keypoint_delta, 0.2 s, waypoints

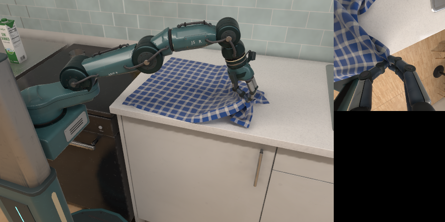R 231 512 776, 35 94 1, 73 -27 -63, 0, tips 0 -7 123, 10 2 124, -10 3 123. Camera 699, -2 58 81, 100 4 0

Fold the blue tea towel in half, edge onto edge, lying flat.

R500500500t500529480i500475484m500478487
